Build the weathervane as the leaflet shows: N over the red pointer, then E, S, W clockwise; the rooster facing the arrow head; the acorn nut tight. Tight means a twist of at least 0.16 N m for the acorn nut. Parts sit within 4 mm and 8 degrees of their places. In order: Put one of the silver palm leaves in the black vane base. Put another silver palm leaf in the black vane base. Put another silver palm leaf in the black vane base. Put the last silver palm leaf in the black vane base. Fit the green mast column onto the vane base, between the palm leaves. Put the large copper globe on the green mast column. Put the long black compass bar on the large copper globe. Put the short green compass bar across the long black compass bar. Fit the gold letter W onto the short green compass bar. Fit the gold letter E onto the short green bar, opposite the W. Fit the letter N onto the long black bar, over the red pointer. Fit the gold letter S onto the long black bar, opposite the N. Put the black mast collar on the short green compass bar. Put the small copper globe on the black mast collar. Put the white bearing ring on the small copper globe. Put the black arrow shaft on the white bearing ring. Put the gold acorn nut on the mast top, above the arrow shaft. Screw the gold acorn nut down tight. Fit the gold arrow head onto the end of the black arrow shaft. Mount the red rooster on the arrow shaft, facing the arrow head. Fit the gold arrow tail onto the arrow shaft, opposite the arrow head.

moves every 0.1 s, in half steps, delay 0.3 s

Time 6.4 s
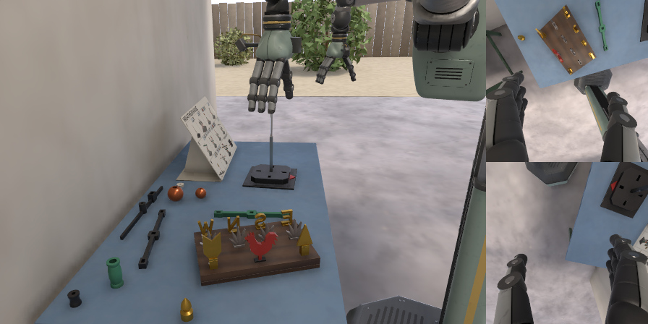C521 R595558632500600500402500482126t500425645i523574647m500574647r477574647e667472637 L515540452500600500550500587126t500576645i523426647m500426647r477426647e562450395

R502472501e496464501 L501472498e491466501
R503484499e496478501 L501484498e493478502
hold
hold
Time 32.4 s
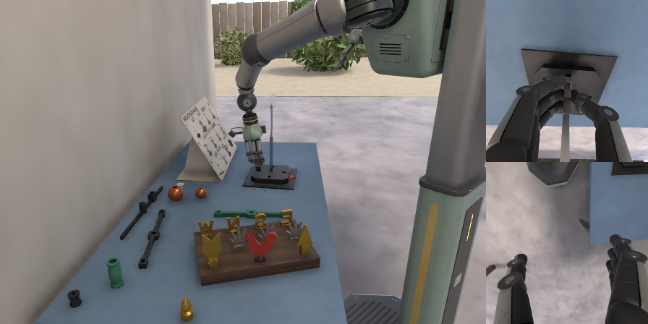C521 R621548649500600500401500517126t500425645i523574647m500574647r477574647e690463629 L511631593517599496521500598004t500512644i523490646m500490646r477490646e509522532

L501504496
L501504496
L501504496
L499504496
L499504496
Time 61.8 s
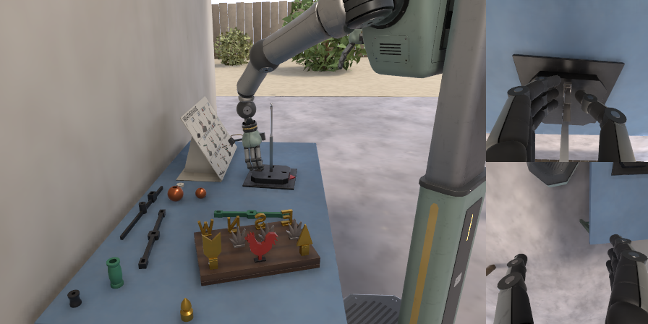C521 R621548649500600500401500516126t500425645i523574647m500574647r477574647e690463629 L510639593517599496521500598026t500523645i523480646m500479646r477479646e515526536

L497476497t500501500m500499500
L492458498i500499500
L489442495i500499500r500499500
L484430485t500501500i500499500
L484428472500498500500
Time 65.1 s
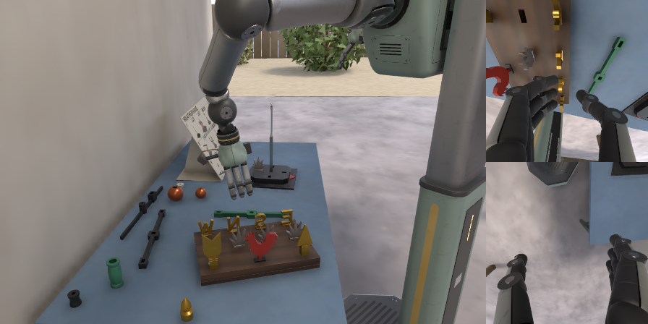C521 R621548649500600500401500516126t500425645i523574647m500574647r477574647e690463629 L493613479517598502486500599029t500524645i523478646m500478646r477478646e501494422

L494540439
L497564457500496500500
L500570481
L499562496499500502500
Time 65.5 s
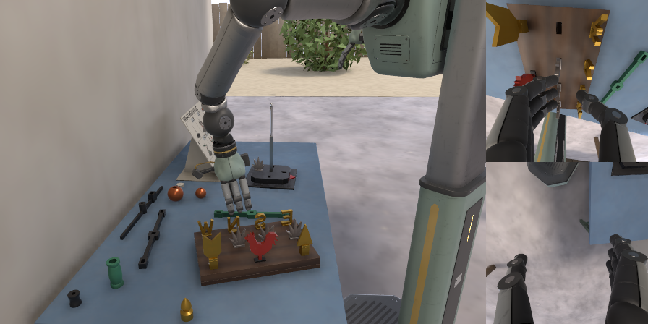C521 R621548649500600500401500517126t500425645i523574647m500574647r477574647e690463629 L491617461517598503481500598029t500524645i523478646m500478646r477478646e505491417

L500546500
L503526499
L504510499
hold
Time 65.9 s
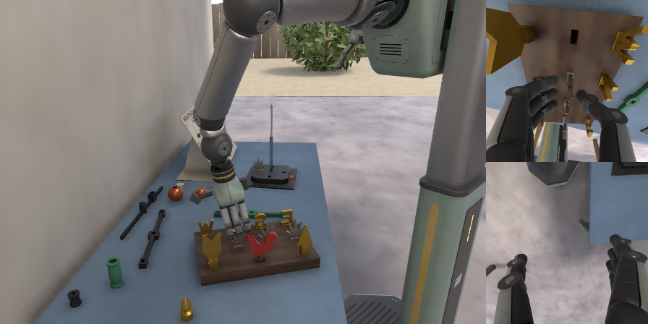C521 R621548649500600500401500516126t500425645i523574647m500574647r477574647e690463629 L490631458517598503480500598029t500524645i523478646m500478646r477478646e500497422

hold
hold
hold
hold
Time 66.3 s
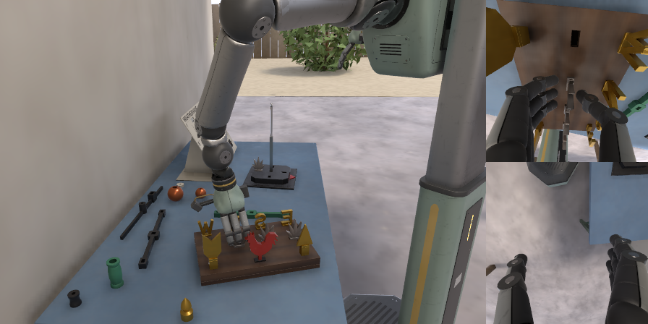C521 R621548649500600500401500516126t500425645i523574647m500574647r477574647e690463629 L491634458517598503480500598029t500524645i523478646m500478646r477478646e500498423

L502500501
L503500503
hold
L501498503
hold
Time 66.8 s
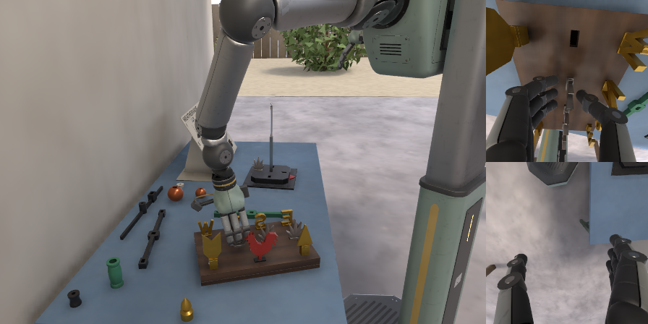C521 R621548649500600500401500516126t500425645i523574647m500574647r477574647e690463629 L491634458517599503480500598029t500524645i523478646m500478646r477478646e500498423

hold
L503500499t500499500
L504502499t500498500i500501500m500501500r500501500
L506504500m500500501r500501500
L506504502t500495499i500503500m500502500r500503500
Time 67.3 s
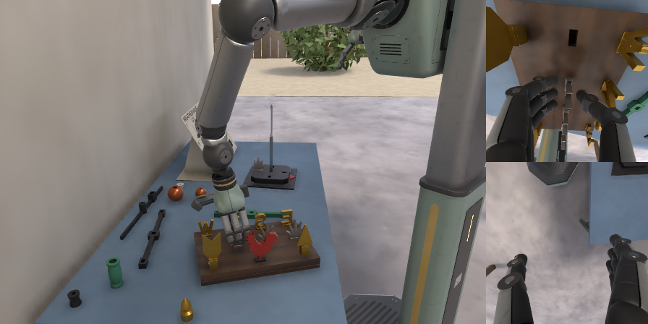C521 R621548649500600500401500516126t500425645i523574647m500574647r477574647e690463629 L491634459517599503480500598029t500524645i523478646m500478646r477478646e500498424

L504502501t500498500m500502500
L502502501t500497499i500501500r500501500
Lt500492498i500504499m500505499r500504499
Lt500501500i500499500m500501500r500499500
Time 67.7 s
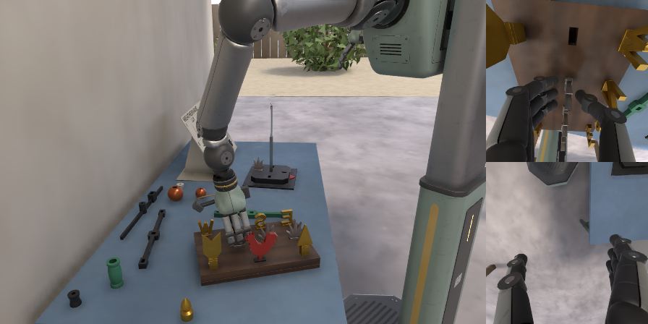C521 R621548649500600500401500516126t500425645i523574647m500574647r477574647e690463629 L491635459517599503480500598025t500521645i523480646m500479647r477479646e499498424

Lt500497499i500502499m500502499r500502499
L503498499t500503502i500500501m500500501r500500501
Lt500502501
hold
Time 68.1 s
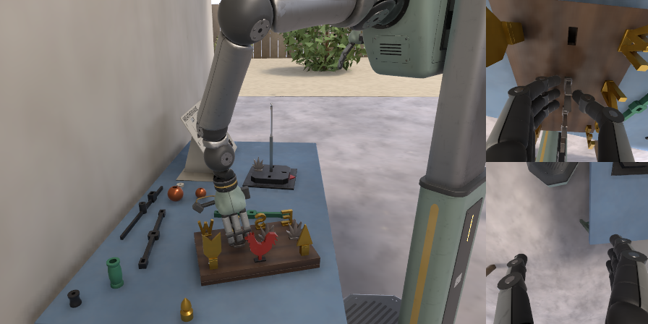C521 R621548649500600500401500516126t500425645i523574647m500574647r477574647e690463629 L491635459517599503480500598020t500519645i523482647m500482647r477481647e499499424

Lt500498500i500502500m500503500r500502500
Lt500495500i500506500m500506500r500505500
Lm500506500r500505500
Lt500496500i500506500m500506500r500505500
Lt500495501i500506500m500506500r500506500
Lt500495501i500506500m500506500r500505500
Lt500501500i500506500m500502500r500506500
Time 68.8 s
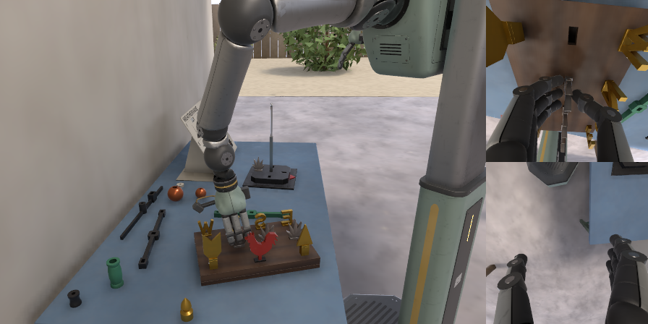C521 R621548649500600500401500516126t500425645i523574647m500574647r477574647e690463629 L491635459517599503480500598010t500515645i523487647m500488647r477486647e499499424

Lt500496498i500503499m500503499r500502499
Lt500489495i500505497m500506497r500504498
Lt500482492i500506496m500508496r500506497
Lt500481491i500508496m500509496r500508496
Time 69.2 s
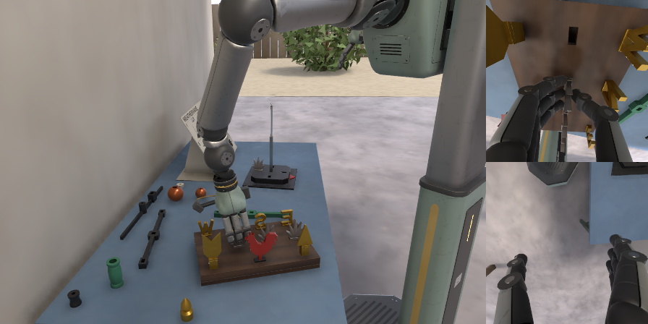C521 R621548649500600500401500516126t500425645i523574647m500574647r477574647e690463629 L491635459517599503480500598008t500515646i523491648m500490648r477490647e499499424

Lt500483492
Lm500510496
hold
hold
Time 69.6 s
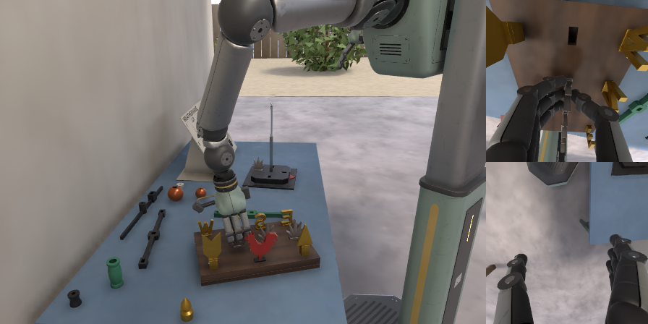C521 R621548649500600500401500516126t500425645i523574647m500574647r477574647e690463629 L491635459517599503480500598005t500513645i523491647m500490647r477490646e499499424

L504488499
L504478499
L502460501
L501444503
Re497500501 L501428498e530470463
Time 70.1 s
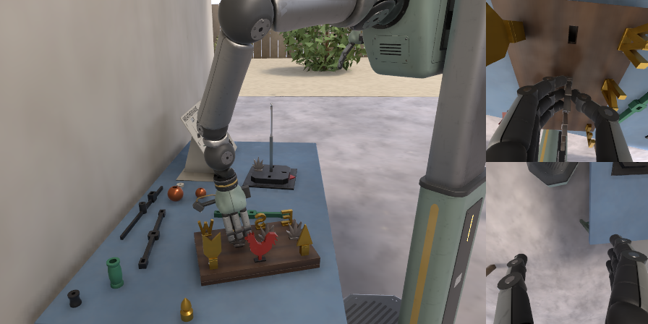C521 R621548649500600500401500516126t500425645i523574647m500574647r477574647e690463629 L492633459517599503480500598005t500513645i523491647m500490647r477490646e500497423

L501420498
L505420506
L513426512501504498500
L524446537501512498500
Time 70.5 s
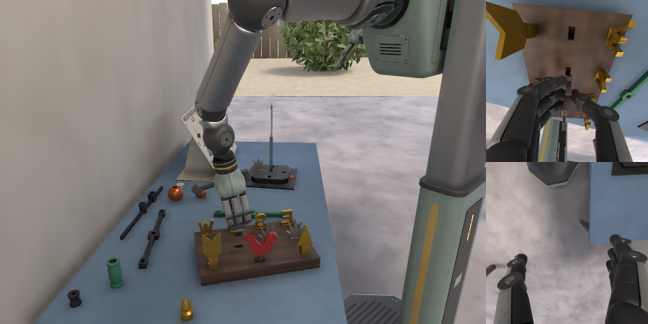C521 R621548649500600500401500516126t500425645i523574647m500574647r477574647e690463629 L491618459516599504480500598005t500513645i523491647m500490647r477490646e506491415

L539468558500516500500
L544486568500520500500
L544496568500522500500
L546500569498520499500
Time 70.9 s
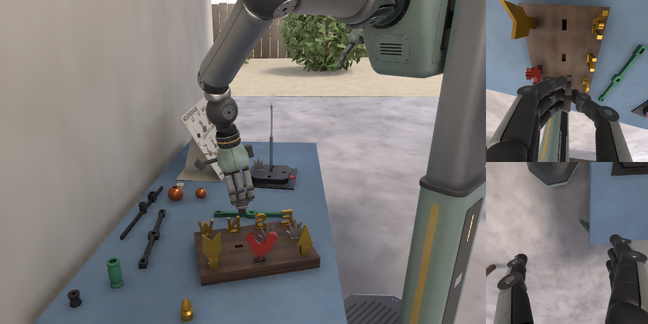C521 R621548649500600500401500517126t500425645i523574647m500574647r477574647e690463629 L496607466517599503487500599005t500513645i523491647m500490647r477490646e509488413

L545500571501520498500
L544502568501520498500
L544502568500522500500
L546500569500522500500
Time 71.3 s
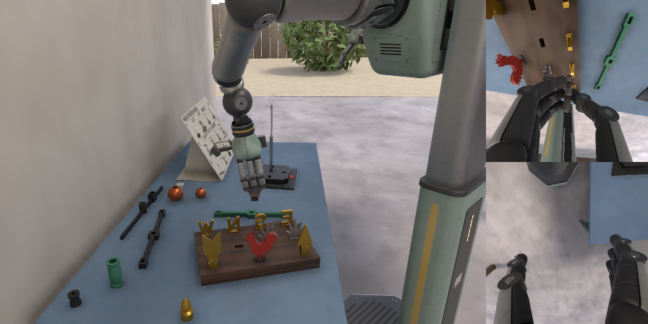C521 R621548649500600500401500516126t500425645i523574647m500574647r477574647e690463629 L505606482518598500503500600005t500513645i523491647m500490647r477490646e501494422

L546500567500520500500
L546500567500520500500e463528579
L548498567500520500500e464526587
L548498567502520501500e472528592
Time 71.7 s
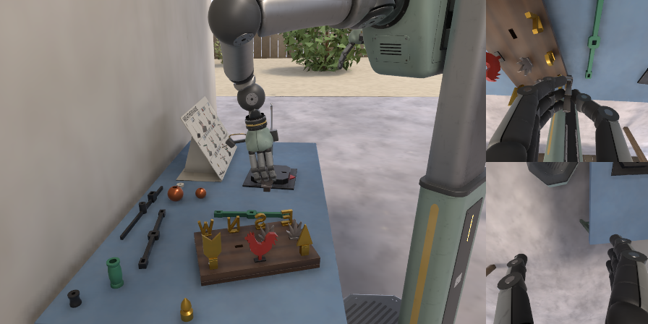C521 R621548649500600500401500516126t500425645i523574647m500574647r477574647e690463629 L515607497517598497519500598005t500513645i523491647m500490647r477490646e492501435

L550498568500522500500
L546498567500522500500
L544500566500520500500
L546500569500520500500e491510610
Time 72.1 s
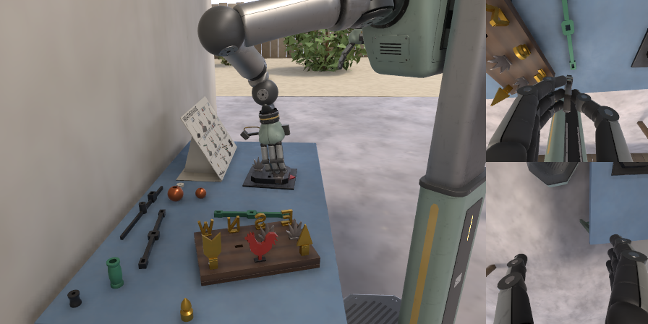C521 R621548649500600500401500516126t500425645i523574647m500574647r477574647e690463629 L525607512517598494535500594005t500513645i523491647m500490647r477490646e486507455

L546498569502520501500e494490620
L544498568502520501500e502486616
L546498567500520500500e512496610
L544498566500520500500e519490608
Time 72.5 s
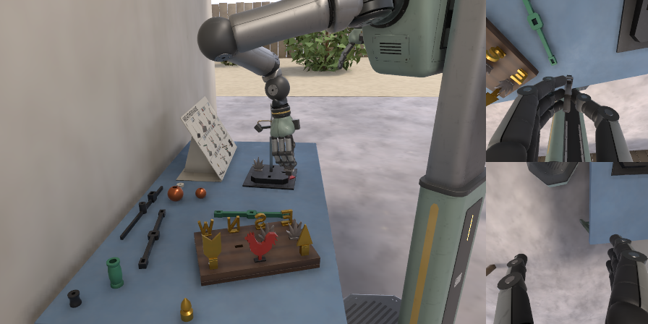C521 R621548649500600500401500516126t500425645i523574647m500574647r477574647e690463629 L535607527515599492549500587005t500513645i523491647m500490647r477490646e483510479

L542502566500522500500e524488606
L540500567500522500500e531496596
L539500569500524500500e538502587
L538500573502526501500e541500584
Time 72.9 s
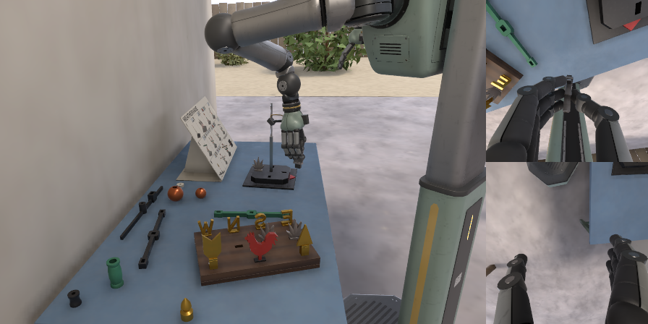C521 R621548649500600500401500516126t500425645i523574647m500574647r477574647e690463629 L544608542513598489562500578005t500513645i523491647m500490647r477490646e487508503

L536500574503528499500e546486588
L529498576501530498500e551472587
L524494579502530501500e555474580
L518496577502530501500
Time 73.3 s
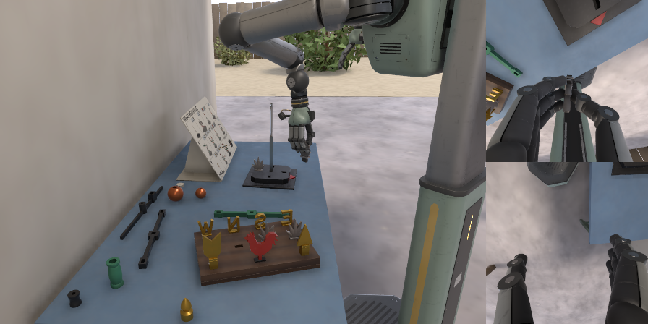C521 R621549649500600500401500517126t500425645i523574647m500574647r477574647e690463629 L553608558511598487576500565005t500513645i523491647m500490647r477490646e496507523

L515500574500534500500
L510498570500534500500
L508496569502534501500
L504496568502534501500
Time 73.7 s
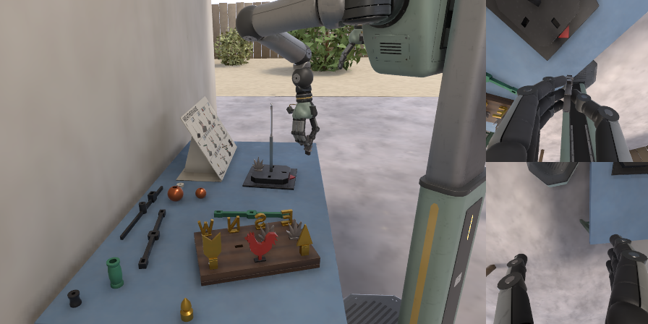C521 R621548649500600500401500517126t500425645i523574647m500574647r477574647e690463629 L557608576508598484590500544005t500513645i523491647m500490647r477490646e509503538

L501500565502534501500
L494500567502534501500
L482500564502532501500
L465500560502532501500
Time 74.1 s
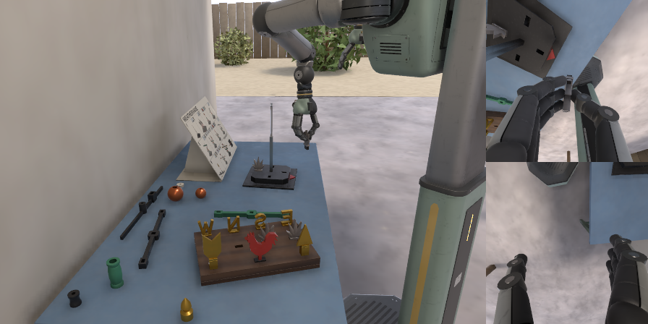C521 R621548649500600500401500516126t500425645i523574647m500574647r477574647e690463629 L558608592503598483598500519005t500513645i523491647m500490647r477490646e522500549

L449502551500532500500
L434502536502526501500
L424502522502520501500
L419504512502514501500
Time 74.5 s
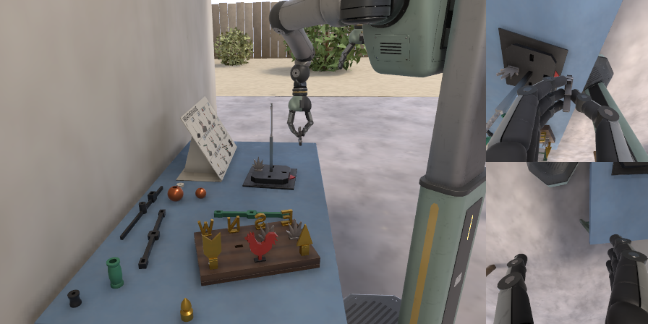C521 R621548649500600500401500517126t500425645i523574647m500574647r477574647e690463629 L551608605499598482600500495005t500513645i523491647m500490647r477490646e534500556

L419504504500512500500
L435508488500510500500
L453512475502506501500
L472512470502504501500
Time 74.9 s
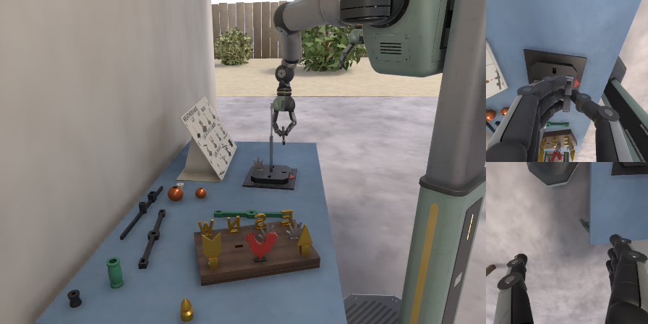C521 R621548649500600500401500516126t500425645i523574647m500574647r477574647e690463629 L533610610497598483598500483005t500513645i523491647m500490647r477490646e535501556

L491506476
L498502485
hold
hold
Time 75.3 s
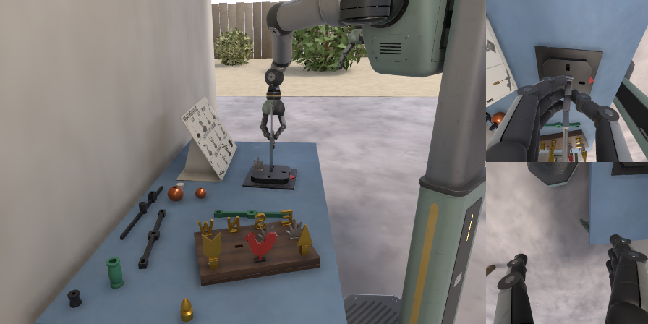C521 R621548649500600500401500516126t500425645i523574647m500574647r477574647e690463629 L526612605497599484598500479005t500513645i523491647m500490647r477490646e528500553

hold
hold
hold
L500498494
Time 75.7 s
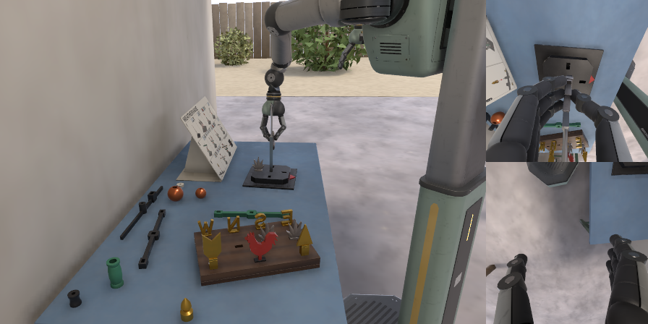C521 R621548649500600500401500517126t500425645i523574647m500574647r477574647e690463629 L527612605496599484598500479005t500513645i523491647m500490647r477490646e528500553

L499498491
hold
hold
hold
R501500496 L501500496
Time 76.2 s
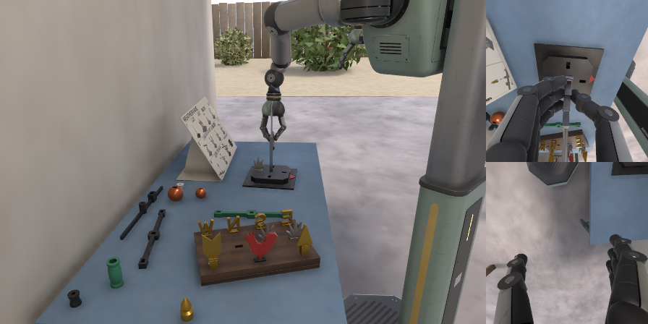C521 R621548649500600500401500516126t500425645i523574647m500574647r477574647e690463629 L526612604496599484598500479005t500513645i523491647m500490647r477490646e527500552

R499510496e496514501 L501510496e509518505
R499526496e493530502 L499526496e509536505
R501542498e495538503 L499542496e511548504
R499538497e495534503 L499538497500500500500t500485493i500509496m500511495e511544505
R499536496e496534501 L501534496e509540505
R499532496e496536501 L501530496e505538504
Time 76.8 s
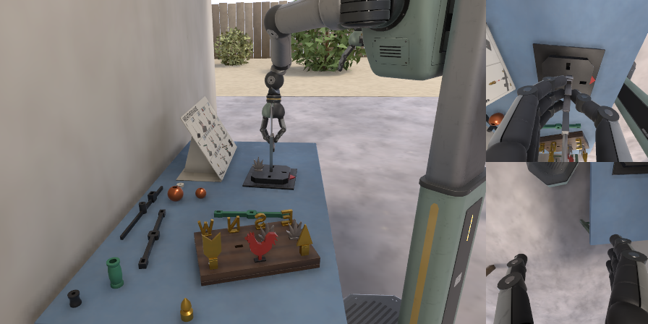C521 R621553649500600500401500516126t500425645i523574647m500574647r477574647e690468629 L526617604496599483598500479005t500513645i523491647m500490647r477490646e528506553

R501534496e496538501 L499534496e505542504
R501528496e496536501 L499528496e503538503
R499516496e496524499 L501516496e501524503
hold
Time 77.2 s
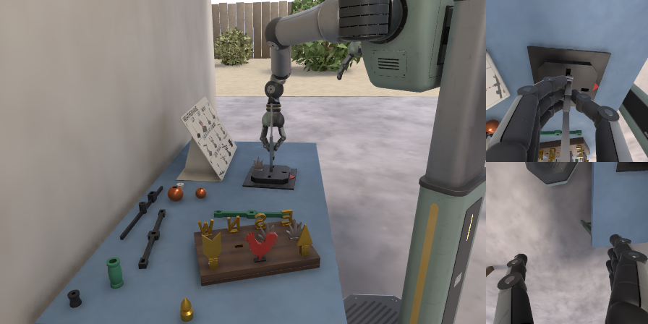C521 R621561649500600500401500516126t500425645i523574647m500574647r477574647e690476629 L526625604496598483598500479004t500513645i523491646m500491647r477490646e528514553

hold
hold
hold
R501498498
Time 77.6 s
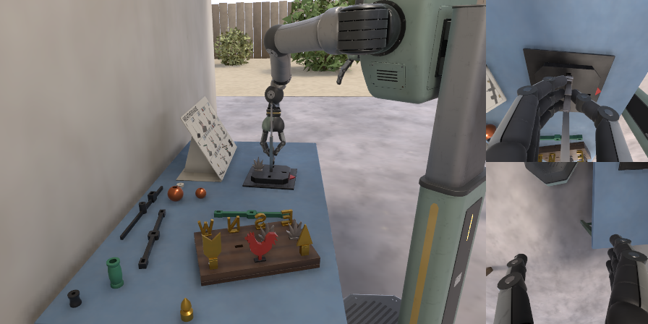C521 R621565649500600500401500517126t500425645i523574647m500574647r477574647e690479629 L526629604496599483598500479004t500513645i523491646m500491647r477490646e527516553

L497502497
L495508494
L497510495
L499508496
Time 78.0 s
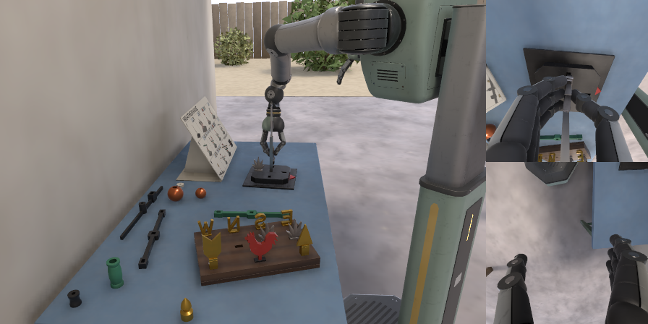C521 R621565649500600500401500516126t500425645i523574647m500574647r477574647e690479629 L526629604496599483598500479004t500513645i523491646m500491647r477490646e528517553

L501506496
L501504496
L499502496
L499502496
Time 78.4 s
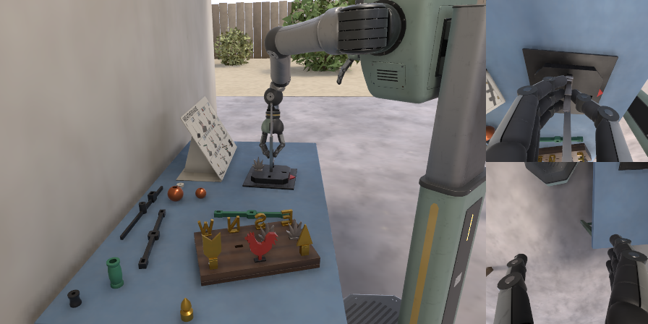C521 R621564649500600500401500516126t500425645i523574647m500574647r477574647e690479629 L526631604496599483598500479004t500513645i523491646m500491647r477490646e528518553

L501504496
L503506499
L501506498
L501506496
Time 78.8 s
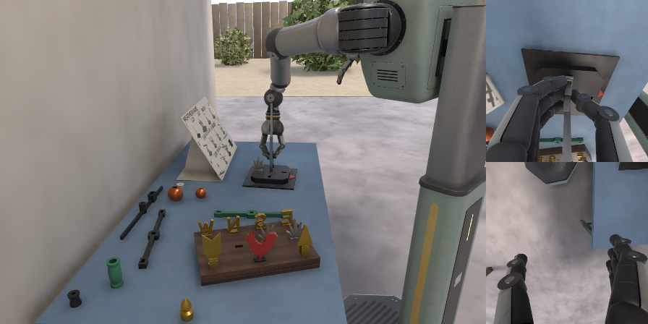C521 R621564649500600500401500516126t500425645i523574647m500574647r477574647e690479629 L526632604496598483598500479004t500513645i523491646m500491647r477490646e528519553

L501508496
L499508497
L499506497
L499504497
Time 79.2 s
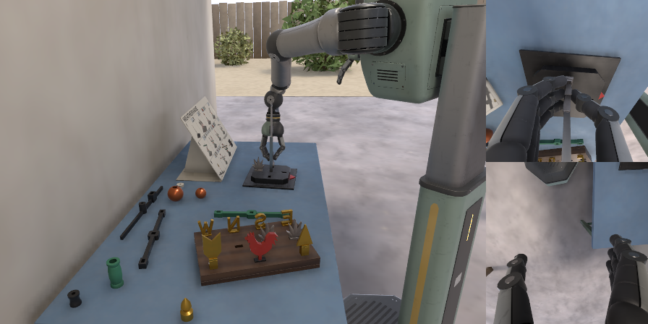C521 R621565649500600500401500516126t500425645i523574647m500574647r477574647e690479629 L526634604496598483598500479004t500513645i523491647m500491647r477490646e529521553

L499504496
L499504496
L501504498
L501506498
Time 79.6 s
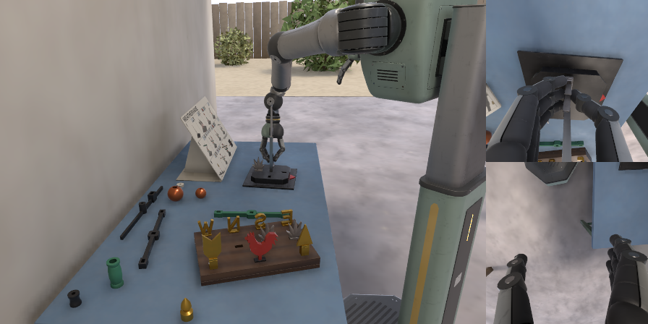C521 R621564649500600500401500516126t500425645i523574647m500574647r477574647e690479629 L526636604496598483598500479004t500513645i523491647m500491647r477490646e530522553

L499498496
hold
hold
hold
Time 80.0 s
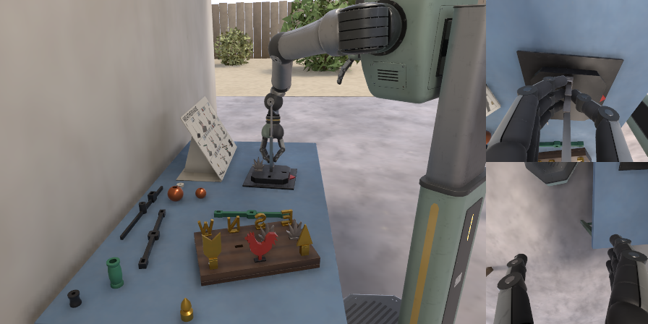C521 R621564649500600500401500516126t500425645i523574647m500574647r477574647e690479629 L526636604496599483598500479004t500513645i523491646m500491647r477490646e530522553

hold
hold
Lt500491497i500505499m500506498r500504499
Lt500499500i500501500m500501500r500501500
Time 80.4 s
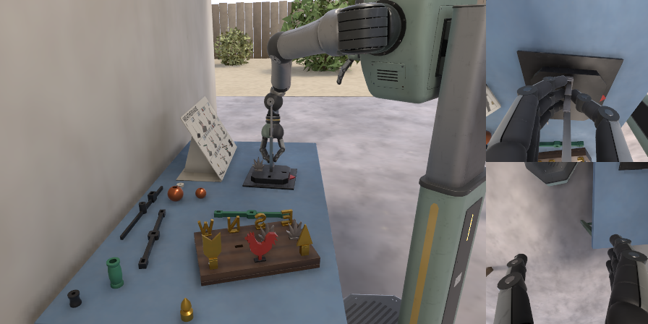C521 R621565649500600500401500516126t500425645i523574647m500574647r477574647e690479629 L526636604496599483598500479004t500513645i523491646m500491647r477490646e530522553

Lt500501500i500499500m500499500r500499500
hold
Lt500500499i500499499m500499499r500499499
Lt500501500i500499500r500499500
Lt500504500i500495500m500495500r500495500
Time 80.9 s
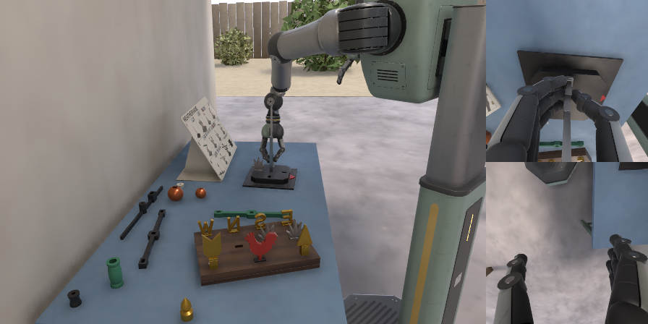C521 R621564649500600500401500517126t500425645i523574647m500574647r477574647e690479629 L526636604496599483598500479008t500515645i523490647m500490647r477489647e530522553

Lt500509499i500491500m500491500r500492500
Lt500508500r500493500
Lt500504500
hold
